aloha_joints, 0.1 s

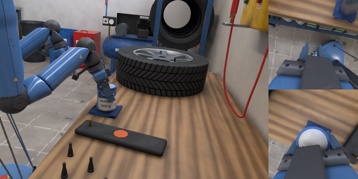R joints -15 -3 124 -13 -98 26, 473 -163 77, 42 -12 -90, -26 -97 0, 84. L joints -11 -5 133 13 -107 -27, 417 97 107, 29 -29 -91, -71 -71 0, 32. Torso joints 546. Camera -23 -949 454, 59 73 -35, 79 -60 9
[-0.198, -0.095, 2.323, 0.235, -1.861, -0.479, 0.34, -0.259, -0.053, 2.167, -0.226, -1.713, 0.446, 0.89, 0.546]

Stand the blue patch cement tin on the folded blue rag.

[-0.198, -0.096, 2.324, 0.235, -1.861, -0.479, 0.34, -0.259, -0.054, 2.159, -0.226, -1.703, 0.447, 0.81, 0.547]
